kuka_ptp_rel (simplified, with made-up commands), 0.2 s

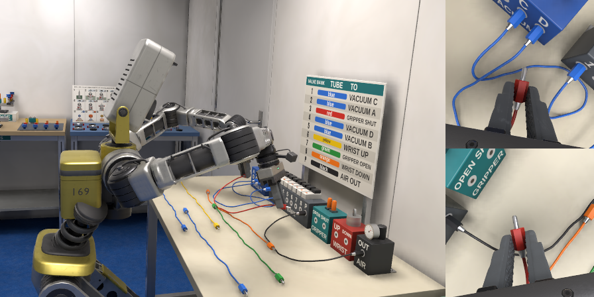R joints 119 25 -110 91 -85 88 -76, 515 -145 100, 27 -25 -93, -68 -74 0, 15. L joints 116 38 -108 93 -91 85 -100, 537 218 98, 32 19 -93, 47 -88 -1, 15. Torso joints 240. Base. Camera -87 -1348 521, 31 93 -19, 95 -31 6

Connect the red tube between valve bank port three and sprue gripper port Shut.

R: PTP_REL {A1 -0.49, A2 3.44, A3 0.28, A4 0.84, A5 -2.22, A6 -2.81, A7 -9.84}
R: GRIP(12.7)
L: PTP_REL {A1 -1.00, A2 -2.86, A3 1.21, A4 -1.82, A5 0.38, A6 -1.26, A7 -4.09}
L: GRIP(12.2)
